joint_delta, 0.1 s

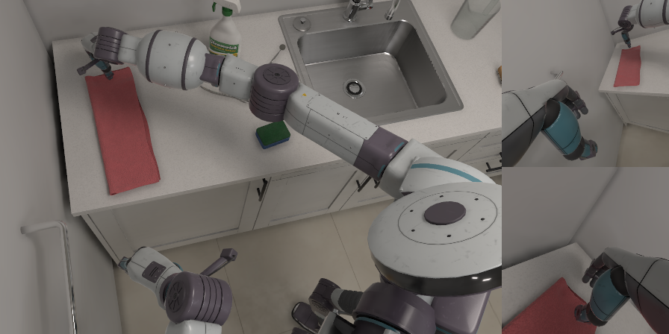R joints 101 13 -74 31 43 -63 48, 1067 -227 66, -1 -6 -100, 91 -42 1, 50, tips 21 22 153, 29 93 154, 6 93 154. L joints 150 75 -106 143 79 -81 69, 501 249 305, -1 0 -100, -100 0 1, 60, tips 21 -18 153, 30 -98 155, 5 -98 154. Torso joints 490. Camera 322 365 1300, 13 -40 -91, -86 -50 10

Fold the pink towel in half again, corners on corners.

R507464504443475465602499t500500500i500500500m500500500 L500500500500500501500501t500499500i500500500m500500500
